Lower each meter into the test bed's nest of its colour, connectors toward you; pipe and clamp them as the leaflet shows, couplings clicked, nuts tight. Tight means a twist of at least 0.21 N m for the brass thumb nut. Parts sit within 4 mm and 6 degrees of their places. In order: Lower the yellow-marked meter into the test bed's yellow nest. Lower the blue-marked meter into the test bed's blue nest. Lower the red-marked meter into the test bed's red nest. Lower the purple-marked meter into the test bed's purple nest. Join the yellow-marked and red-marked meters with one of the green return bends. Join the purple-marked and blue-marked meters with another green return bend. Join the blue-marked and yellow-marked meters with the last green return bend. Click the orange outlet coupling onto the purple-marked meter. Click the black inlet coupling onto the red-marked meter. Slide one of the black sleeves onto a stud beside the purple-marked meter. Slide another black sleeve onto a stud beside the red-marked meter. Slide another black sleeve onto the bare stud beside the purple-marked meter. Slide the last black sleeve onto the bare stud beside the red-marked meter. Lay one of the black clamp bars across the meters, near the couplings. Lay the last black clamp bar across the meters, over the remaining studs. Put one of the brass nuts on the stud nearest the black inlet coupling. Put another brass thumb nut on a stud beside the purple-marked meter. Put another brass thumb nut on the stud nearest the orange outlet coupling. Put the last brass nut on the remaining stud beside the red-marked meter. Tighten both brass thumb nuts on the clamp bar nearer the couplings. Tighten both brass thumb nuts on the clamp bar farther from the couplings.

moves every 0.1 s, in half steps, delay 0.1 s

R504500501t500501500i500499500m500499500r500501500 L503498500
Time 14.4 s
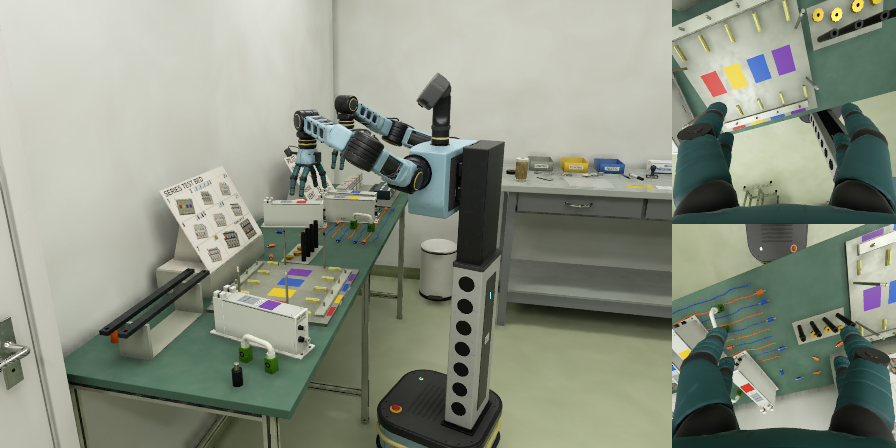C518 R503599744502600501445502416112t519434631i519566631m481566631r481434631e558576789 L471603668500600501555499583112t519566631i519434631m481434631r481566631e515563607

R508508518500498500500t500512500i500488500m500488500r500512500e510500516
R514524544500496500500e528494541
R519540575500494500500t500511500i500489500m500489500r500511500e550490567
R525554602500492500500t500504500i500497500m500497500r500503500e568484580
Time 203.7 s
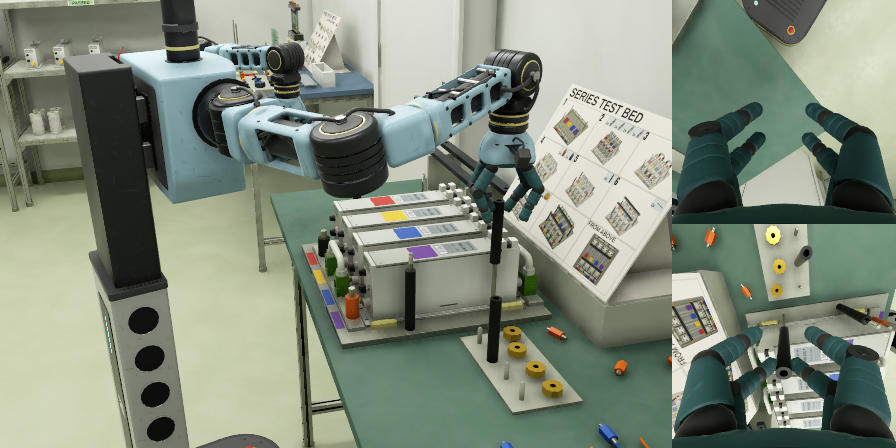C523 R562606514501600499400501492042t519470631i519529631m481513628r481486628e501566470 L469617649499600500414499551043t519529631i519470631m481471631r481529631e407570697

R496566500
R496572500
R497578499
R497582499
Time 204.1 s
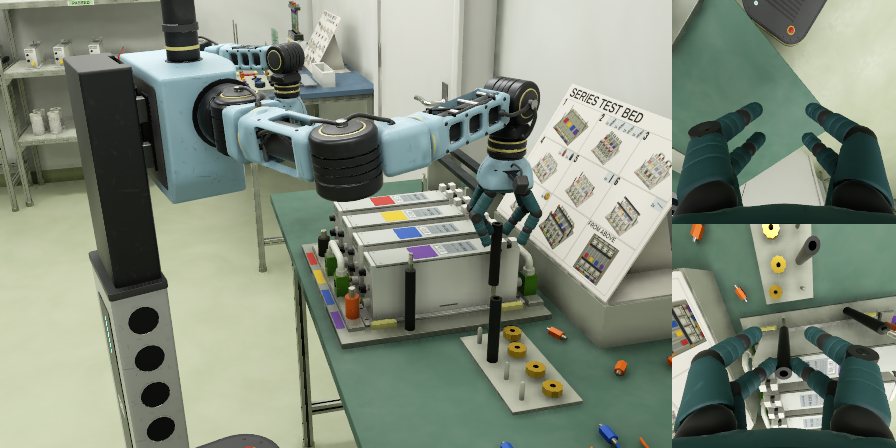C523 R562618514501600499400501492042t519470631i519529631m481513628r481486628e500568469 L469617649499600500414499551043t519529631i519470631m481471631r481529631e407570697

R497582499
R497576499
R496554500
hold
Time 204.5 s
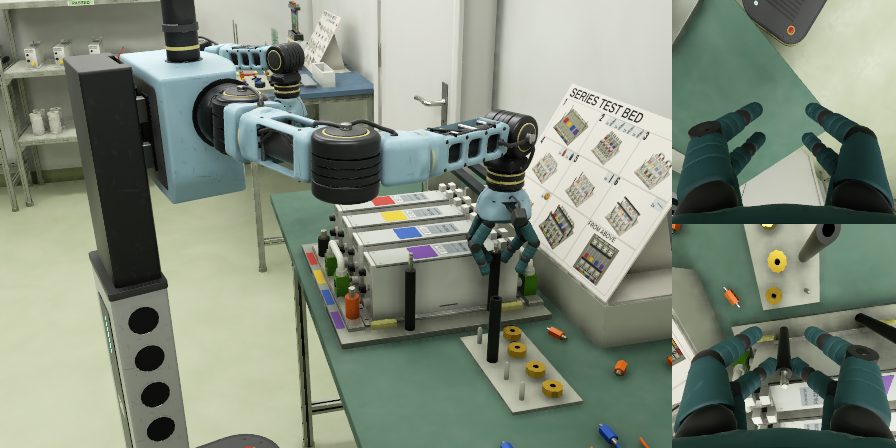C523 R562629514501600499400501492042t519470631i519529631m481513628r481486628e500569469 L469617649499600500414499551043t519529631i519470631m481471631r481529631e407570697

hold
hold
hold
hold
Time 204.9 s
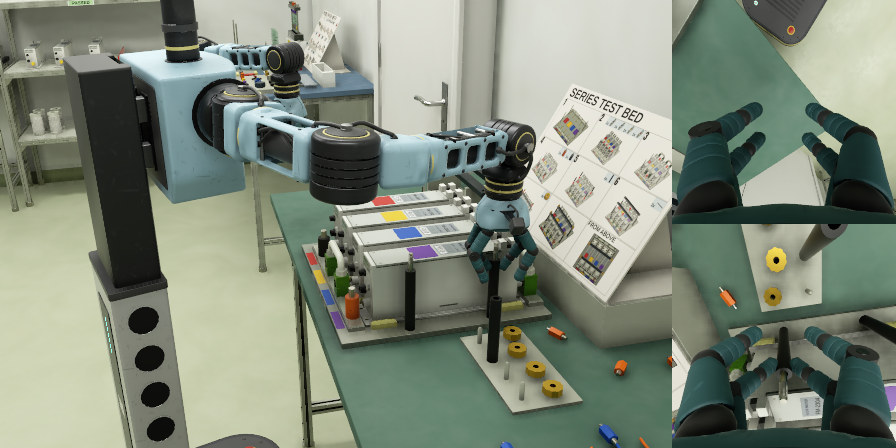C523 R562632514501600500400501492042t519470631i519529631m481513628r481486628e500569469 L469617649499600500414499551043t519529631i519470631m481471631r481529631e407570697

Rm500489495r500511495
R498494501m500496499r500504499
R498466501498504501500t500499500i500501500m500501500r500499500
R499436498498512501500t500498500i500502500m500503500r500498500
R494420490499540498500t500501500i500501500m500502500r500498500
R489422478499572498500t500501500i500499500
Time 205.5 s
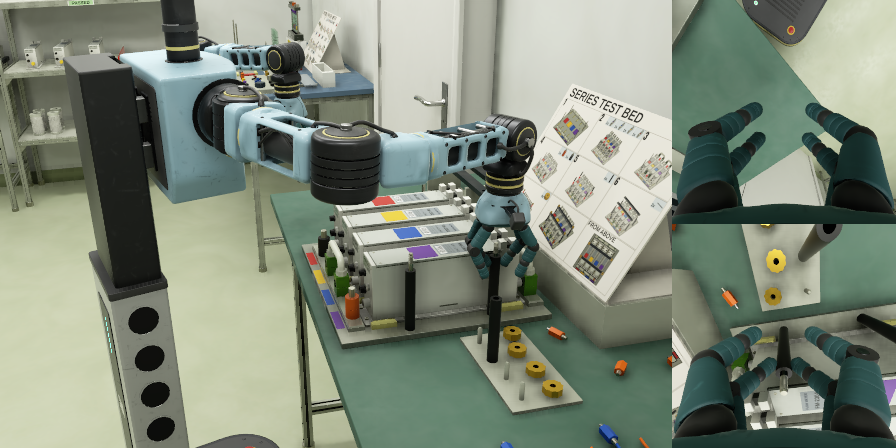C523 R562626514501600499400501496044t519469631i519529631m481516628r481484629e499568469 L469617649499600500414499551043t519529631i519470631m481471631r481529631e407570697

R485440472500598500500i500499500
R486458469500612500500m500509501r500491501
R485476467501616502500m500511502r500489502
R486484469500618500500m500511502
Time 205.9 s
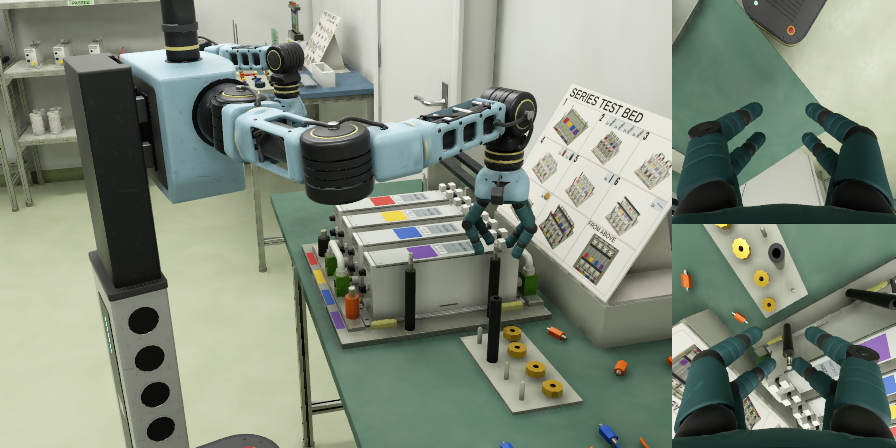C523 R562618511501600499407502537042t519471631i519529631m481517629r481482629e497568467 L469617649499600500414499551043t519529631i519470631m481471631r481529631e407570697

R483490468500618500500r500493502
R483492468500618500500m500504501
R483494468500618500500
R485496467500618500500r500499500e481506490 Le499500498
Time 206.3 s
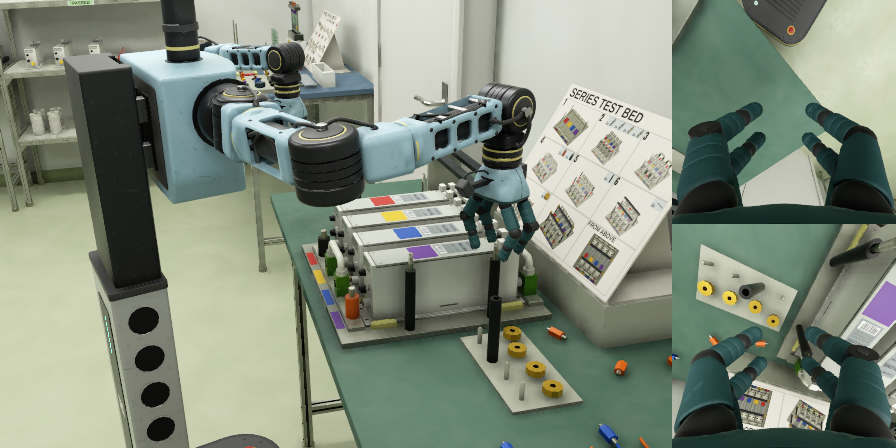C523 R562616505501600498447502585042t519471631i519529631m481527630r481472631e493567465 L469617649499600500414499551043t519529631i519470631m481471631r481529631e407570697

R485498467500618500500
R485498467500618500500
R485500467500618500500
R485504467500618500500
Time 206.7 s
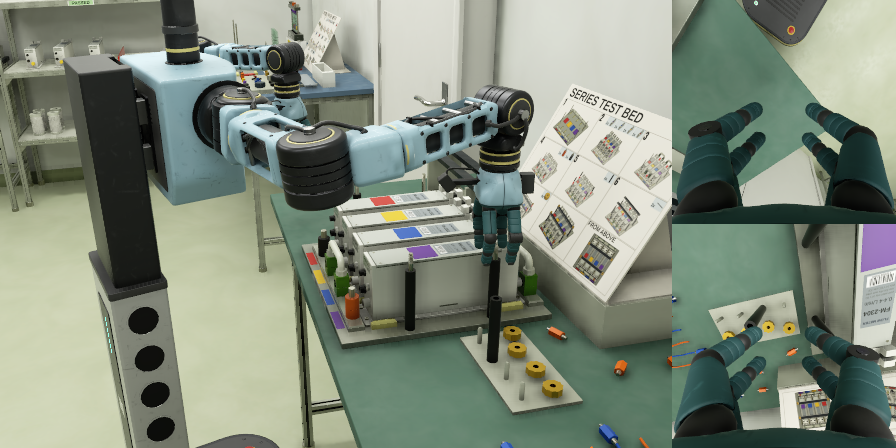C523 R560616497499600498516502599042t519471631i519529631m481528631r481471631e489568462 L469617649499600500414499551043t519529631i519470631m481471631r481529631e407570697

R485508467500616500500
R486514469500614500500
R487524473500602500500
R488534479500584500500
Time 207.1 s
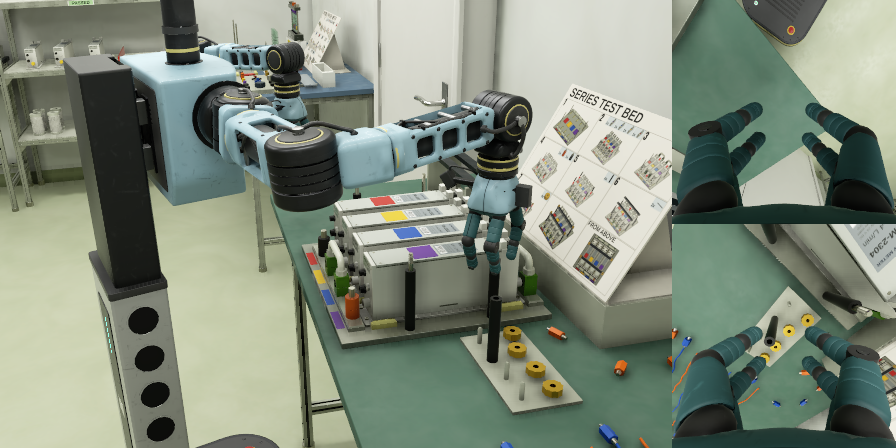C523 R558617490499600499570502571042t519471631i519529631m481528631r481471631e485567461 L469617649499600500414499551043t519529631i519470631m481471631r481529631e407570697

R492528486500556500500
hold
hold
hold
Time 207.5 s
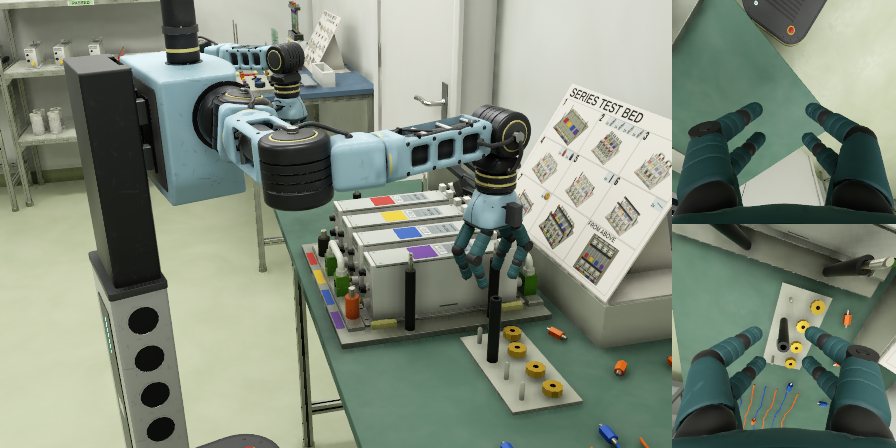C523 R557621488498600500588502547042t519471631i519529631m481528631r481471631e484567460 L469617649499600500414499551043t519529631i519470631m481471631r481529631e407570697

hold
hold
R496522501e503488501 Le500492500
R495544504
R494562502
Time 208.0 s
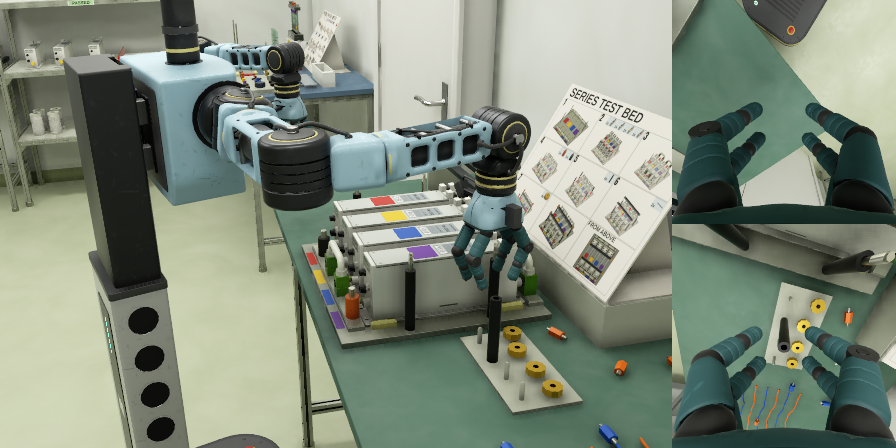C523 R557622487498600500589502546042t519471631i519529631m481528631r481471631e484567460 L469617649499600500414499551043t519529631i519470631m481471631r481529631e407570697

R494562502
R496546500
hold
hold
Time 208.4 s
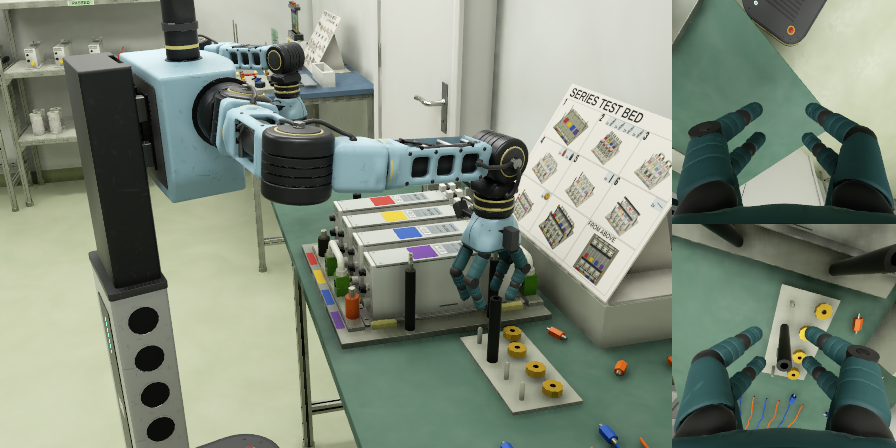C523 R556632488498600500589502546042t519471631i519529631m481528631r481471631e485566460 L469617649499600500414499551043t519529631i519470631m481471631r481529631e407569697

hold
hold
Rm500491500r500508500
Rm500487499r500512500
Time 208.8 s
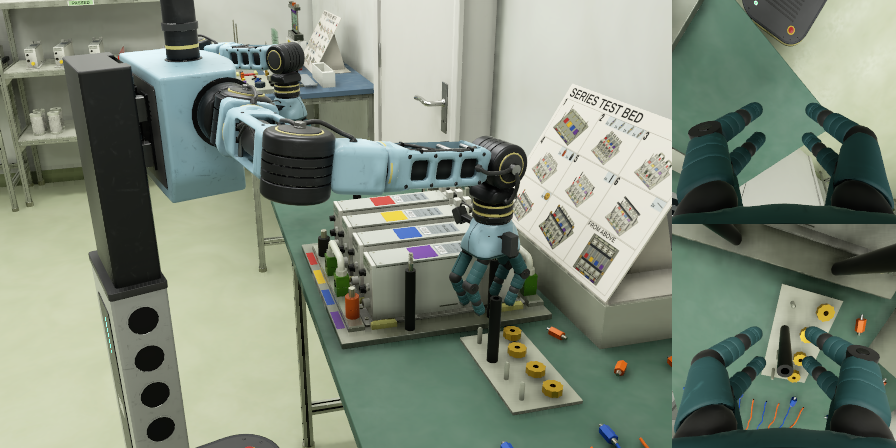C523 R556633488498600500589502546042t519471631i519529631m481527631r481472631e484566460 L469617649499600500414499551043t519529631i519470631m481471631r481529631e407569697

Rm500482495r500518495
Rm500483494r500517494
Rm500483493r500517493
Rm500484493r500516493
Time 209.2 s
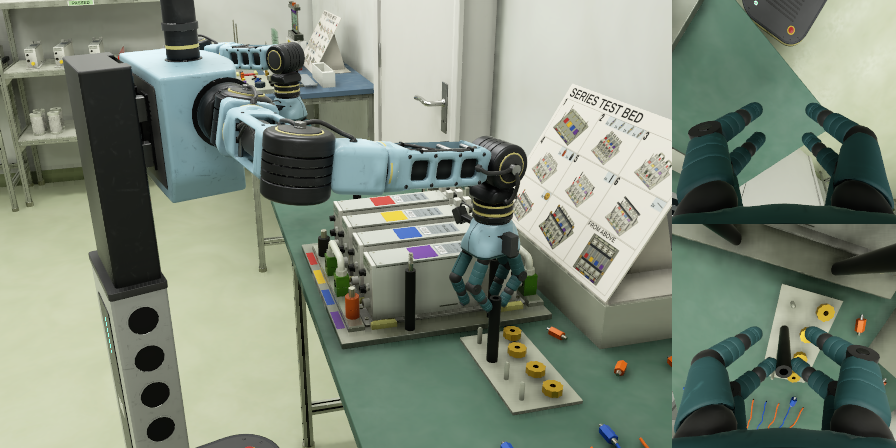C523 R556633488498600500589502546042t519471631i519529631m481514628r481485629e484566460 L469617649499600500414499551043t519529631i519470631m481471631r481529631e407569697

Rm500484492r500516492
hold
hold
R498462501
R497426503
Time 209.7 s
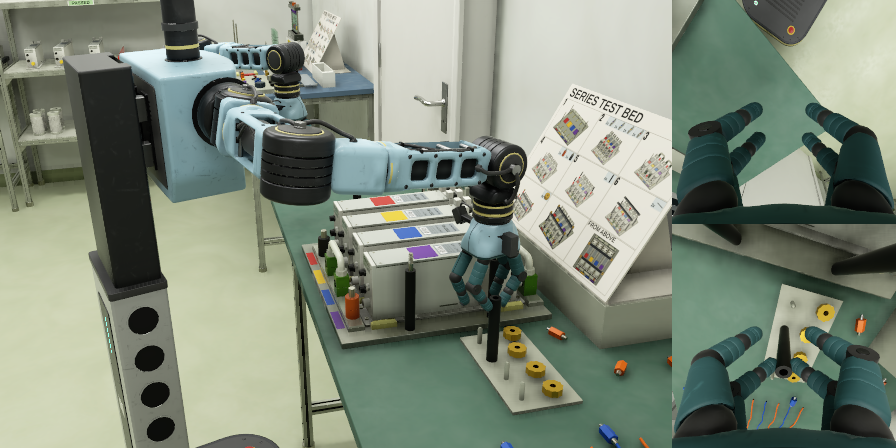C523 R556633488498600500589502546042t519471631i519529631m481513628r481486628e484566460 L469617649499600500414499551043t519529631i519470631m481471631r481529631e407569697

R497388514
R494372528500502500500
R490372558500504500500
R486384585
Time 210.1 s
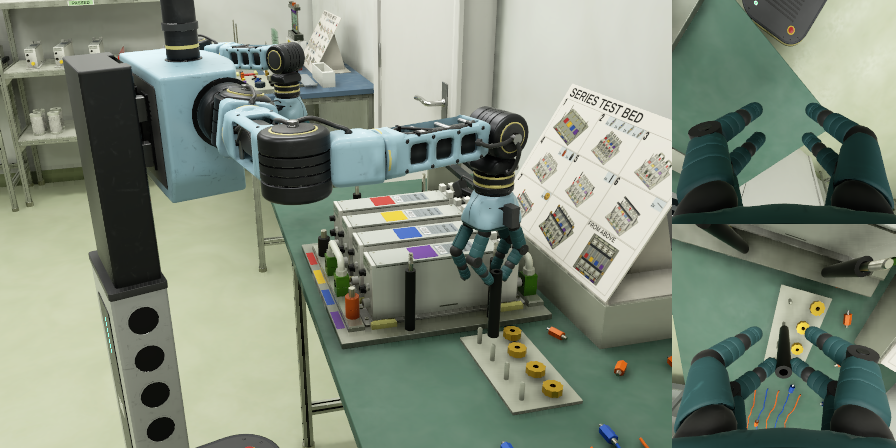C523 R556619489499600500589501546042t519471631i519529631m481513628r481486628e484565460 L469617649499600500414499551043t519529631i519470631m481471631r481529631e407569697

R486406611501506502500
R485428631501508502500
R483448642501510502500
R483464648500510500500
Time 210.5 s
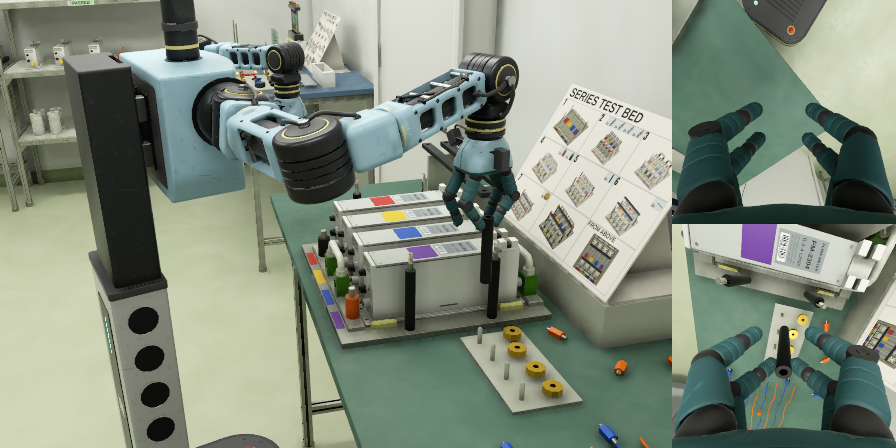C523 R554603504498600500590501543042t519471631i519529631m481513628r481486628e491565464 L469617649499600500414499551043t519529631i519470631m481471631r481529631e407569697

R482474651500508500500e583502564
R482478651500508500500e585500574
R482480651500508500500e583494581
R482480651502510499500
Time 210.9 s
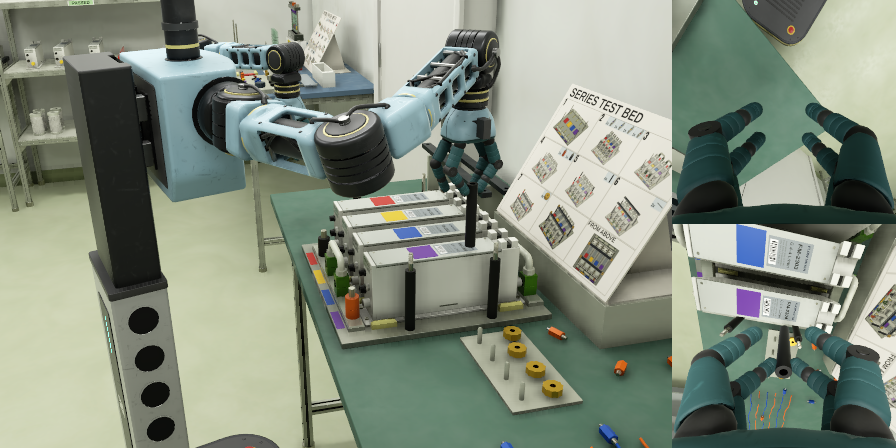C523 R552599527498600499592502538042t519471631i519529631m481513628r481486628e505566473 L469617649499600500414499551043t519529631i519470631m481471631r481529631e407569697

R482480651502508499500
R481480649502510499500
R480480652502508499500e563482613
R480480652502510499500e553466619
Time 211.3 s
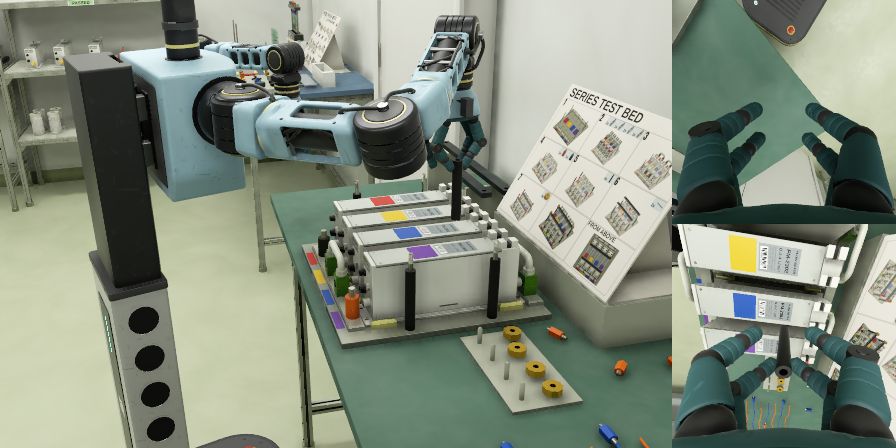C523 R550596550498600499594502534042t519471631i519529631m481513628r481486628e517565488 L469617649499600500414499551043t519529631i519470631m481471631r481529631e407569697

R483480653502508499500e541450621
R482480651502510499500e533452627
R484478650502508499500e524460632
R481480649502510499500e514470634
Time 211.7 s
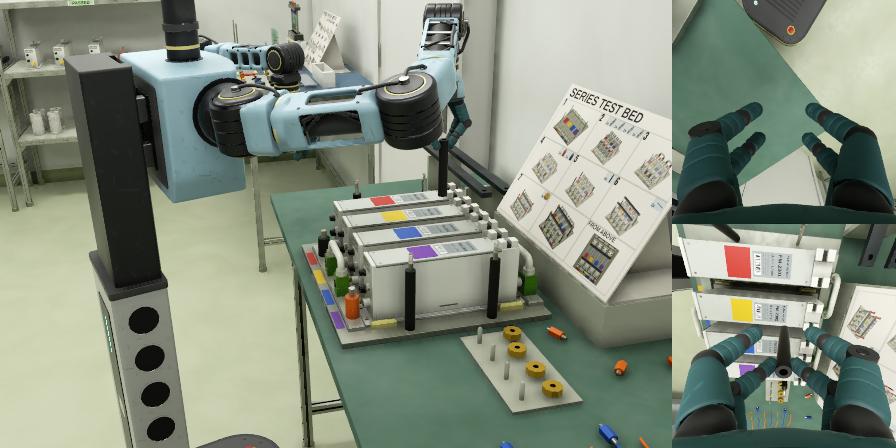C523 R547593574498600499596503529042t519471631i519529631m481513628r481486628e525559507 L469617649499600500414499551043t519529631i519470631m481471631r481529631e407569697

R481482649502508499500e504474640
R482482647503508497500
R483484633503508497500
R486486613
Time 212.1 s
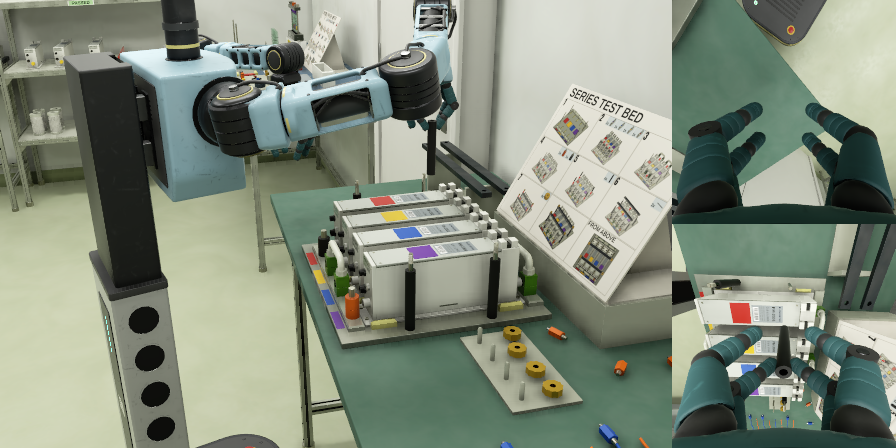C523 R544589600497600499597503524042t519471631i519529631m481513628r481486628e525553534 L469617650499600500414499551043t519529631i519470631m481471631r481529631e407569697

R489490575
R494494539504502499500
hold
R500498500502502499500
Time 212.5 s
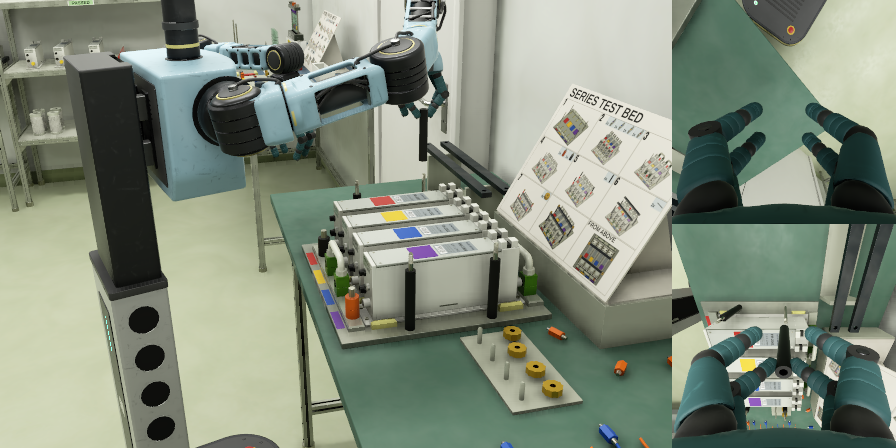C523 R542588612498600500598502522042t519471631i519529631m481513628r481486628e523552543 L468617650499600500414499551043t519529631i519470631m481471631r481529631e407569697

hold
hold
hold
hold
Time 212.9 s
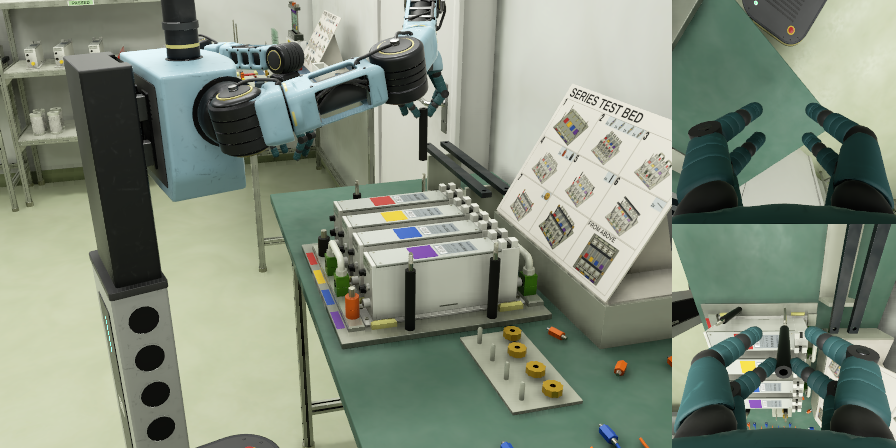C523 R543588612498600500598502521042t519471631i519529631m481513628r481486628e523552543 L469617650499600500414499551043t519529631i519470631m481471631r481529631e407569697

hold
R500500494
R502500493
hold
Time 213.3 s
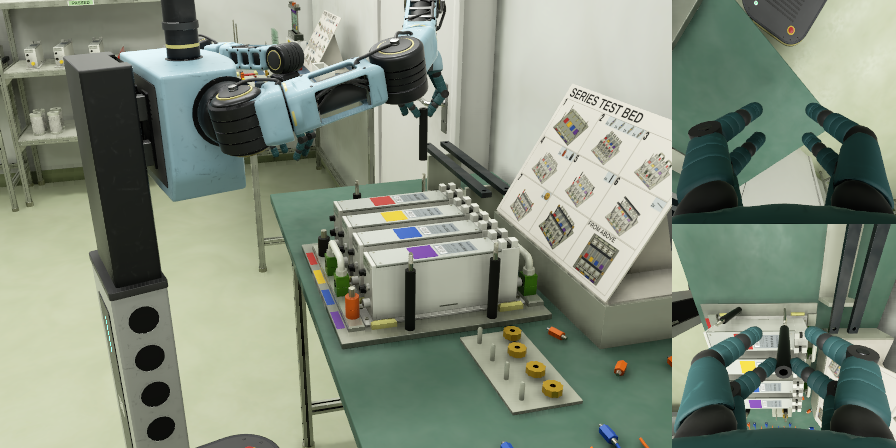C523 R543588612498600500598502521042t519471631i519529631m481513628r481486628e523552543 L469617650499600500414499551043t519529631i519470631m481471631r481529631e407569697

hold
hold
hold
R497516499
R497532499
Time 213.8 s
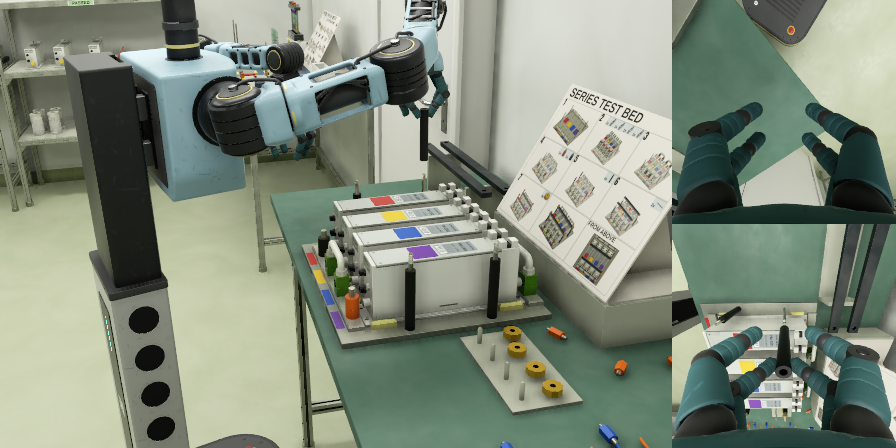C523 R543588612498600500598502521042t519471631i519529631m481513628r481486628e523553543 L469617650499600500414499551043t519529631i519470631m481471631r481529631e407569697

R499542498
R499540498
R499534496
R499528496
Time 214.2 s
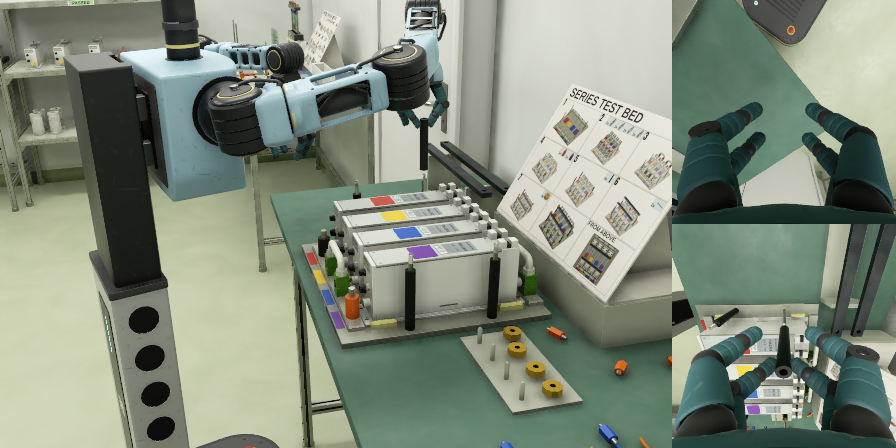C523 R543594612498600500598502521042t519471631i519529631m481513628r481486628e524555542 L469617650499600500414499551043t519529631i519470631m481471631r481529631e407569697

hold
R499510496
hold
hold
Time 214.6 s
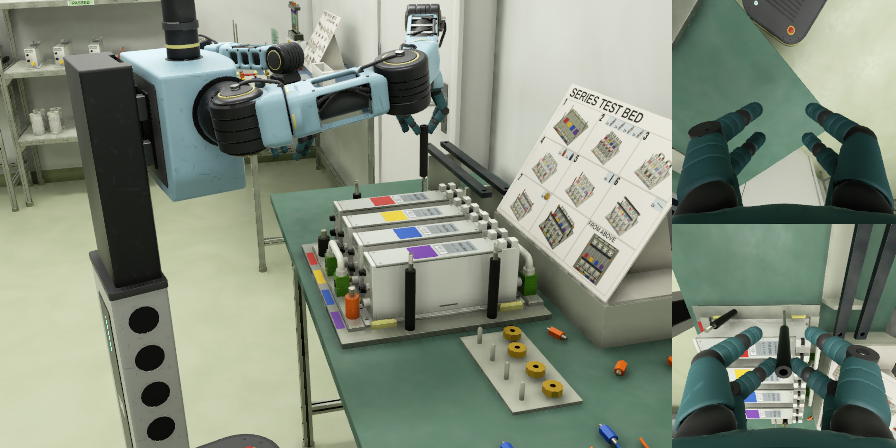C523 R543597612498600500598502521042t519471631i519529631m481513628r481486628e525557541 L469617650499600500414499551043t519529631i519470631m481471631r481529631e407569697

R499500498498500501500
hold
hold
hold
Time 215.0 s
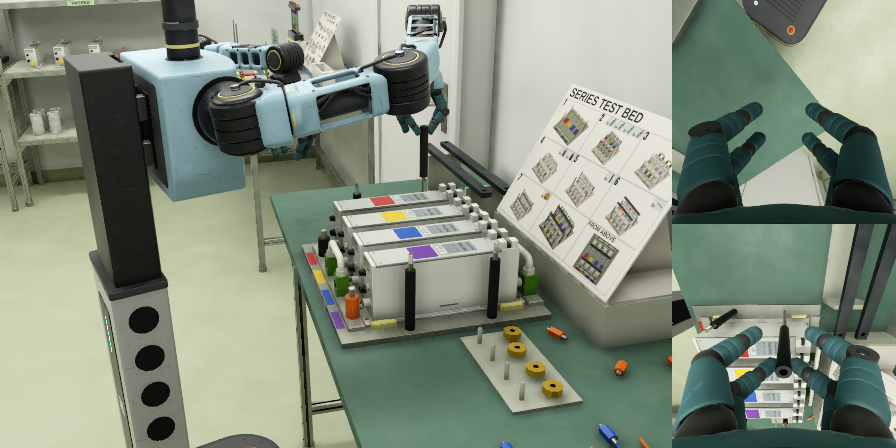C523 R543597612498600499598502521042t519471631i519529631m481513628r481486628e524557542 L469617650499600500414499551043t519529631i519470631m481471631r481529631e407569697

R499508496
R499516496
R499526496
R499530496
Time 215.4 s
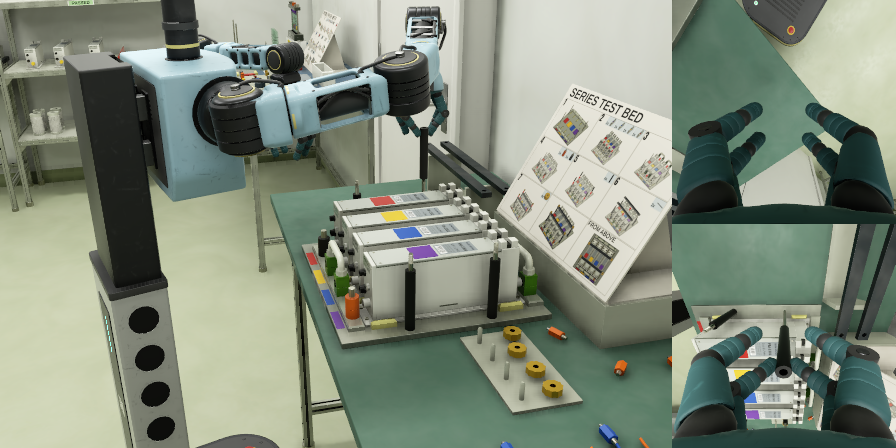C523 R543599612498600499598502521042t519471631i519529631m481513628r481486628e525558542 L469617650499600500414499551043t519529631i519470631m481471631r481529631e407569697

R497524499
R497514499
hold
hold
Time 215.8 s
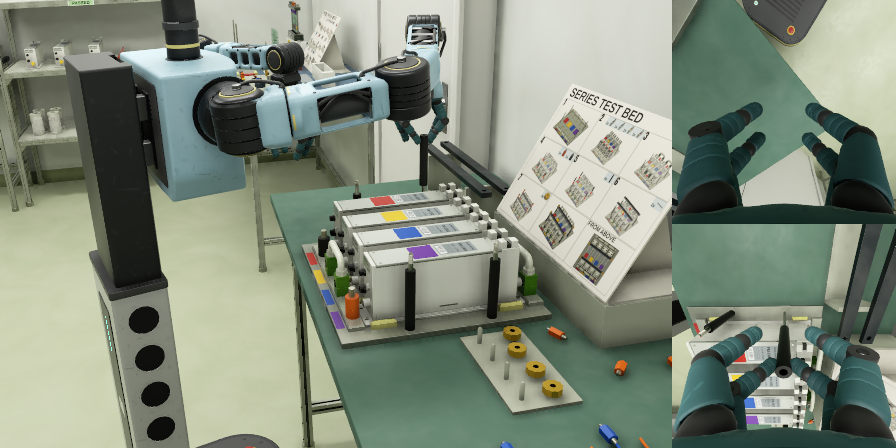C523 R543603612498600499598502521042t519471631i519529631m481513628r481486628e525560541 L469617650499600500414499551043t519529631i519470631m481471631r481529631e407569697

hold
R499518496e500504496
R499536496e502512493
R499552496e503520497
R499560496e503526497
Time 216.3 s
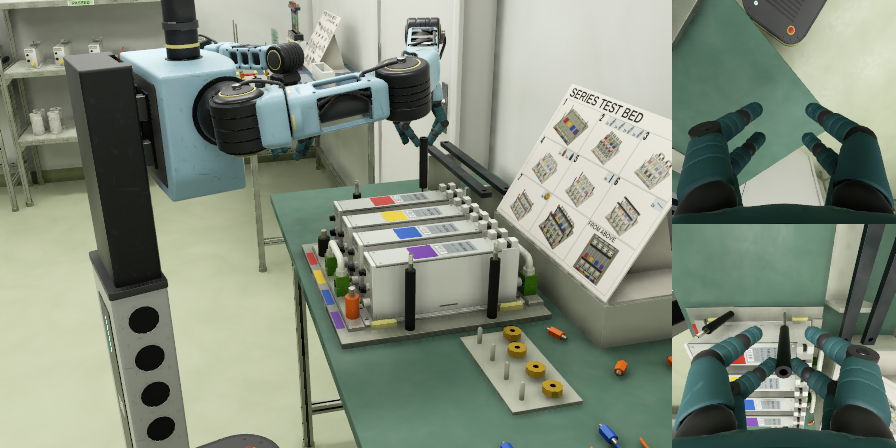C523 R543605612498600499598502521042t519471631i519529631m481513628r481486628e525560541 L469617650499600500414499551043t519529631i519470631m481471631r481529631e407569697

R499566496e503532497
R500572496e502530495
R499580496
R499586496
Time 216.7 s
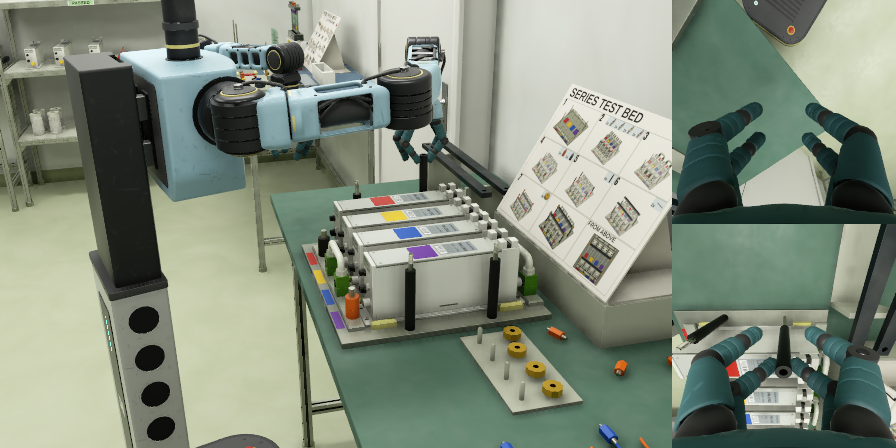C523 R543615612498600499598502521042t519471631i519529631m481513628r481486628e526564540 L469617650499600500414499551043t519529631i519470631m481471631r481529631e407569697

R497584499
R497578499
R497554499
hold
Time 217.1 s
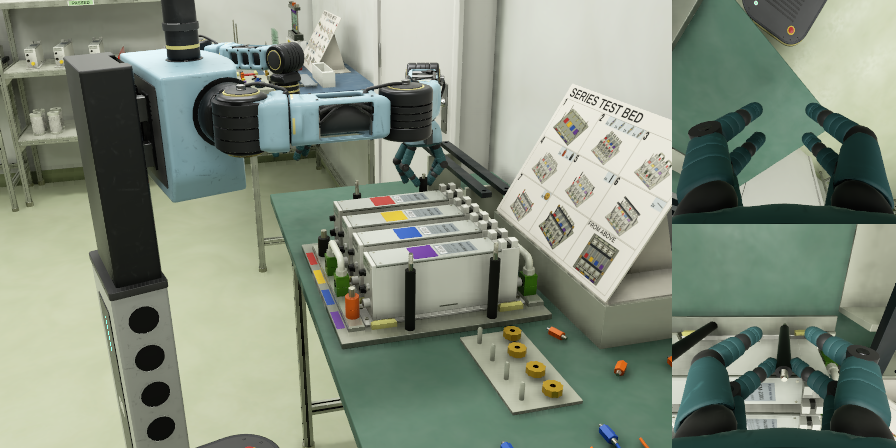C523 R543628612498600499598502521042t519471631i519529631m481513628r481486628e526570540 L469617650499600500414499551043t519529631i519470631m481471631r481529631e407569697

R499510496
hold
hold
hold
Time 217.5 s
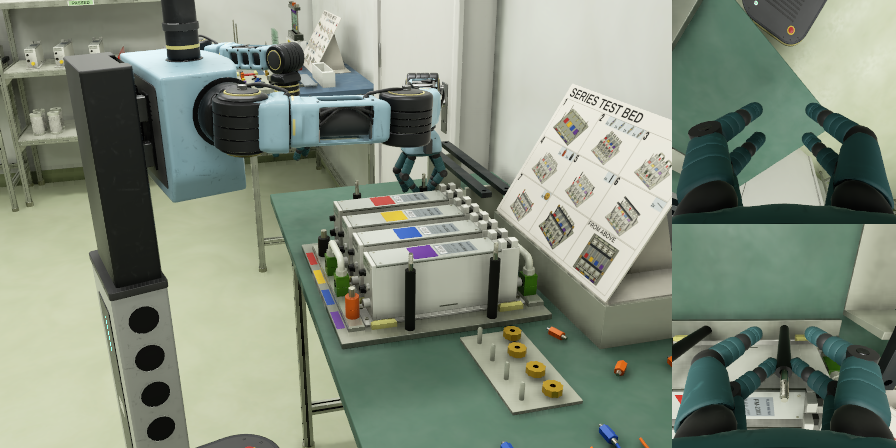C523 R543632612498600499598502521042t519471631i519529631m481513628r481486628e526572540 L469617650499600500414499551043t519529631i519470631m481471631r481529631e407569697

Rm500492497r500508497 L489500532500478500500t500497499i500505499m500506499r500495499
R499494498m500500501r500499500 L478500569500456500500t500486496i500521494m500521494r500479494
R497474499t500503500i500497500m500499500r500501500 L463500609500432500500t500495499i500508498m500508498r500492498
R497448499m500499500r500501500 L457498631500420500500t500484496i500523492m500523492r500477492
R497420499 L453498643502412499500t500505503i500492503m500491503r500508503
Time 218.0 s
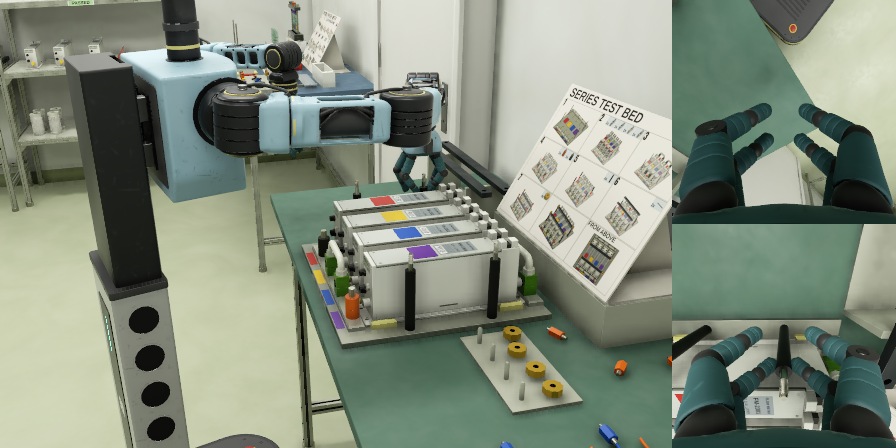C523 R543630612498600499598502521040t519472631i519528631m481515629r481484629e526571540 L466617661499600499405499530022t519521629i519483628m481484628r481516628e394569697

R499402496 L452498646503408501500t500505502i500491503m500490503r500510503
R499402496m500498499r500502499 L451498648503408501500
R497414497e497460503 L451498648503408501500
R497442497r500503499e497472503 L451498648503408501500
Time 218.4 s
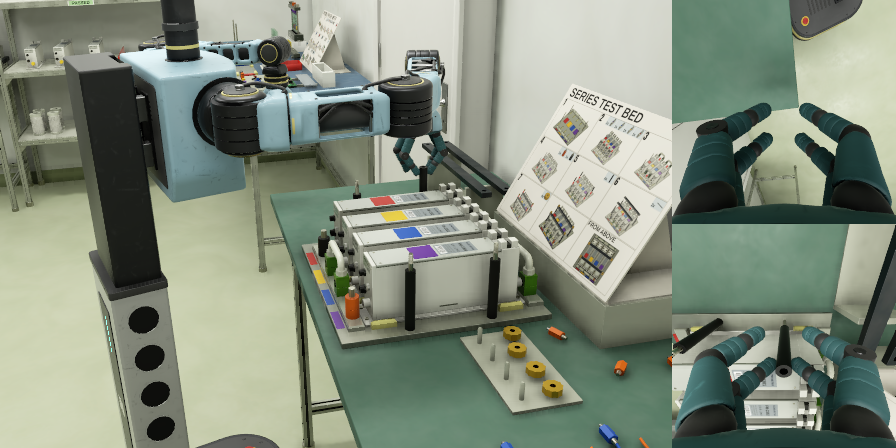C523 R543616612498600500598502521037t519473631i519526631m481515629r481484629e526565540 L459617684499600498402499482031t519524631i519477631m481477631r481523630e380568693

Rm500497498e498482505 L453498647503406501500
L453498647503406501500
Rr500504499 L453496647503406501500
Rm500496499 L451496648503408501500
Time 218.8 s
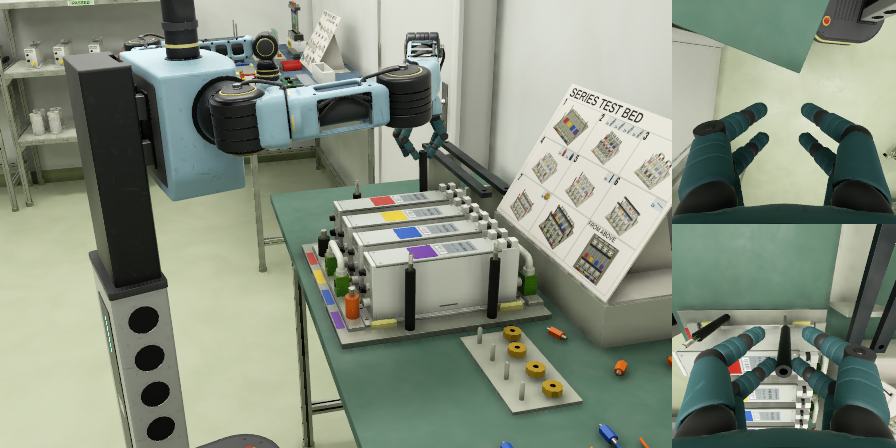C523 R543611612498600499598502521037t519473631i519526631m481515628r481485629e525563540 L452617708500600498422498437033t519525631i519475631m481475631r481525631e375567691

Rm500496499 L452496646503410501500
Rr500504498 L457498631503416501500
L464498611503428501500
Rm500495498r500505498 L475498574504452500500
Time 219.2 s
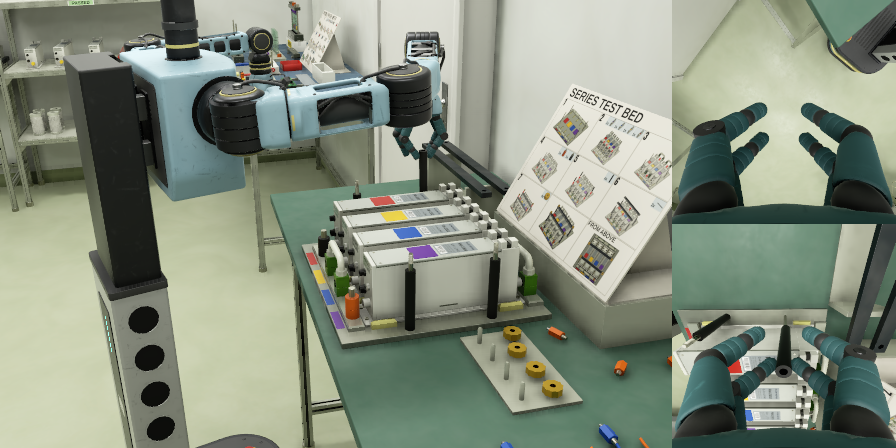C523 R543611612498600499598502521037t519473631i519526631m481515628r481485629e525563540 L444617732500600497460498409033t519525631i519475631m481475631r481525631e377567692

L486498540504474500500
L494498513
Rr500505498
Rm500494498
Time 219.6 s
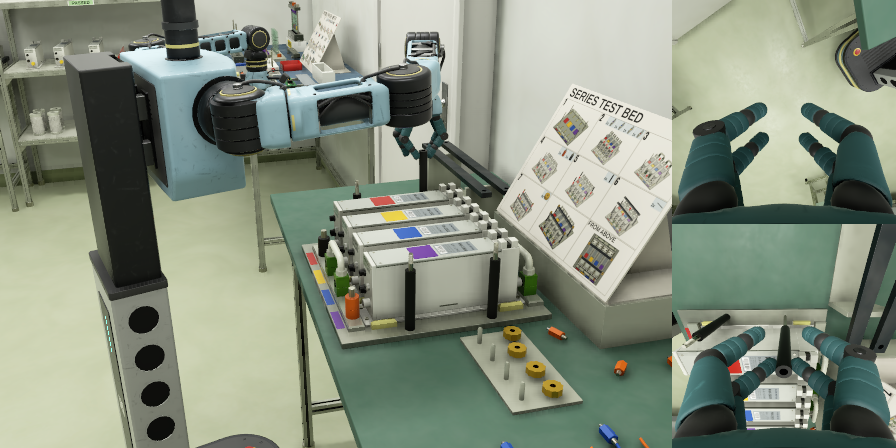C523 R543611612498600499598502521037t519473631i519526631m481514628r481485628e525563540 L442617739500600499475499403033t519525631i519475631m481475631r481525631e378567692

hold
Rr500506498
hold
Rm500494498 L500498496
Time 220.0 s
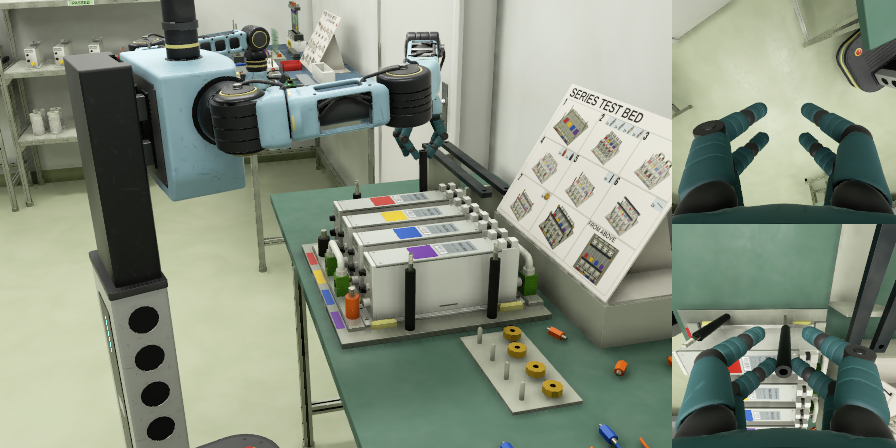C523 R543611612498600499598502521037t519473631i519526631m481514628r481485628e525563540 L442617739500600499475499403033t519525631i519475631m481475631r481525631e378567692

L502496493
hold
Rm500493498
Rr500507498
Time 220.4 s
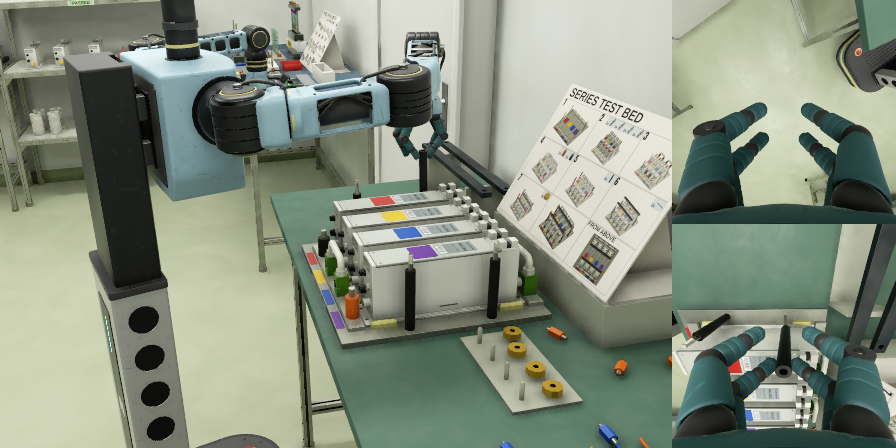C523 R543611612498600499598502521037t519473631i519526631m481514628r481485628e525563540 L442617739500600499475499403033t519525631i519475631m481475631r481525631e378567692

hold
Rr500507497
hold
Rm500493497 B500500498
Rr500507497 B500500492
Rr500508497 B500500483
